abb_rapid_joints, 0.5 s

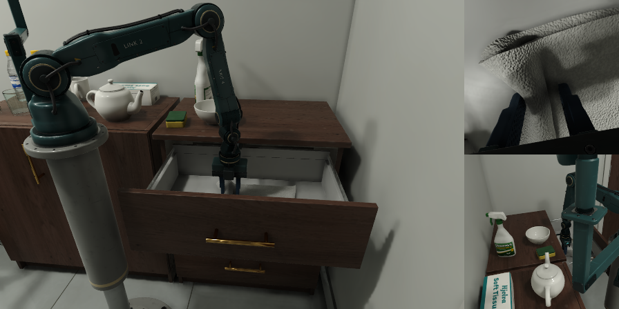R joints 17 71 104 -4 4 -62, 411 -105 28, 5 6 -100, 71 -70 0, 40. Camera -82 -727 591, 55 69 -47, 78 -63 0
MoveAbsJ [16.9,70.5,103.6,-3.9,4.0,-61.9], vmax, fine, tool0;
g_MoveTo 39.6;

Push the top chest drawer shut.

MoveAbsJ [18.4,60.6,109.3,-4.0,8.3,-63.2], vmax, fine, tool0;
